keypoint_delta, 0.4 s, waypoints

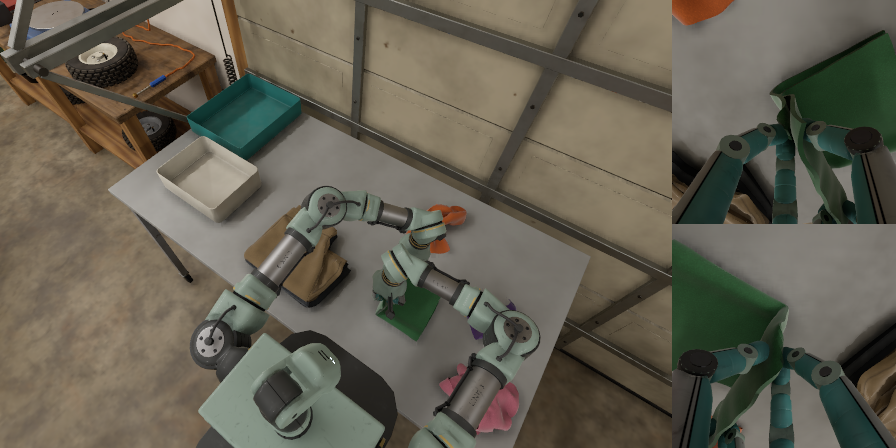R 131 1037 446, -8 99 8, -83 -11 55, 6, tips 0 -23 145, 3 -2 147, -6 -1 147. L 212 1038 553, -8 99 6, 82 10 -56, 3, tips 0 20 146, 4 -1 146, -5 -1 147. Base. Camera 1959, 0 83 56, 100 0 0

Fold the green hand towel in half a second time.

R539523471503501497492499504t500504499i486496492m514496492 L545522471491501505484496510t500493497i488505492m514506492 B500500500
